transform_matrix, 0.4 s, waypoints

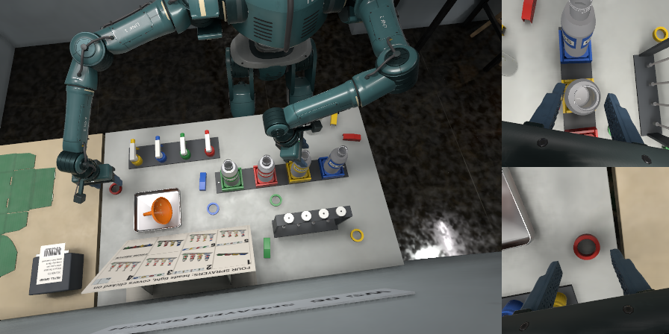R 399 -627 65, 0 0 -100, 0 -100 0, 64. L 423 29 170, 14 46 -88, 96 -27 1, 52. Base. Camera 749 -167 1021, -34 3 -94, 13 99 -1
right matrix: 1.000 0.004 -0.001 0.399 0.004 -1.000 0.000 -0.627 -0.001 0.000 -1.000 0.065; gripper: 0.064
left matrix: 0.230 0.964 0.135 0.423 0.845 -0.267 0.464 0.029 0.484 0.007 -0.875 0.170; gripper: 0.052
base: 0.000 0.000 0.000

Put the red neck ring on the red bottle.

left matrix: 0.230 0.964 0.135 0.423 0.844 -0.267 0.464 0.028 0.484 0.007 -0.875 0.172
